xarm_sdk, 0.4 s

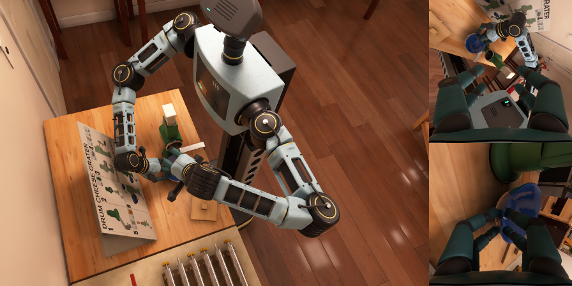R 307 28 46, -61 9 -79, -78 14 61, 5, tips 19 -10 130, 19 11 131, -19 12 131, -19 -10 130. L 331 178 400, -5 -68 -73, 52 -64 57, 53, tips 18 34 131, 19 -35 131, -19 -34 131, -19 34 131. Base. Camera 548 602 1301, -33 -41 -85, -86 51 8
right.set_servo_cartesian([307.0, 27.5, 45.6, 142.1, -0.7, -99.4])
right.set_gripper_position(41)
right.move_thumb(19.0, -10.3, 129.7)
right.move_index(18.6, 11.3, 131.5)
right.move_middle(-18.6, 11.8, 131.0)
right.move_ring(-18.6, -10.1, 130.2)
left.set_servo_cartesian([330.6, 178.1, 400.4, 142.2, 22.5, 22.2])
left.set_gripper_position(400)
left.move_thumb(18.1, 34.1, 131.2)
left.move_index(18.6, -34.6, 131.1)
left.move_middle(-18.6, -34.0, 131.2)
left.move_ring(-18.6, 33.6, 130.7)
base.move(0.0, 0.0, 0.0)

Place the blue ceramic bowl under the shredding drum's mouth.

right.set_servo_cartesian([330.3, 31.1, 83.2, 142.1, -0.7, -99.4])
right.set_gripper_position(279)
right.move_thumb(19.0, -26.0, 130.9)
right.move_index(18.6, 27.2, 130.7)
right.move_middle(-18.6, 26.4, 131.0)
right.move_ring(-18.6, -26.5, 131.2)
left.set_servo_cartesian([330.5, 178.0, 400.6, 142.2, 22.5, 22.3])
left.move_index(18.6, -34.8, 131.5)
left.move_middle(-18.6, -34.6, 131.0)
left.move_ring(-18.6, 33.8, 130.8)
